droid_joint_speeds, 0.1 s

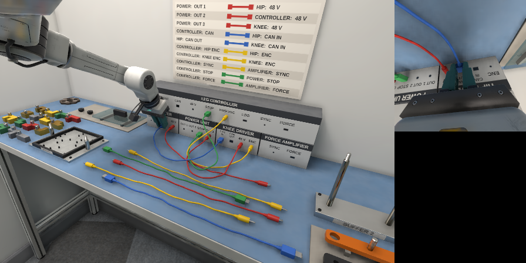R joints -71 76 111 71 -80 -36 -5, 883 283 43, 49 0 -87, 0 100 0, 16. Torso joints 529. Base. Camera 219 -197 407, 81 39 -44, 46 -89 4

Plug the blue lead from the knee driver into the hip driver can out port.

[0.05, -0.02, -0.03, -0.07, -0.03, -0.02, 0.05, 1.00, 0.000, 0.000, 0.000, 0.00]
